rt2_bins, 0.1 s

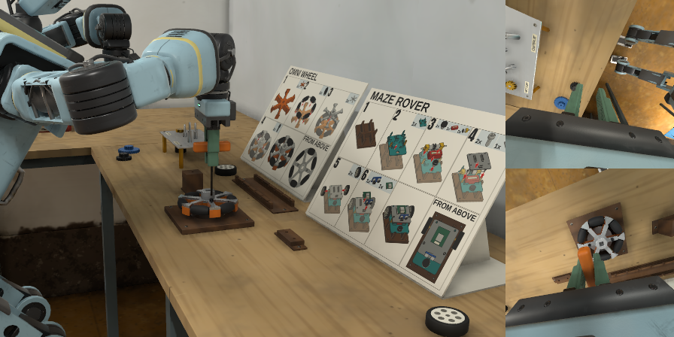R 386 -434 136, -1 0 -100, 26 97 -1, 15. L 374 80 162, 0 0 -100, -100 3 0, 26. Base. Camera -154 -1483 430, 50 83 -26, 86 -51 2

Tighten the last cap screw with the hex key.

0 129 128 127 130 128 165 255 128 128 128 128 128 128 194 128 128 128
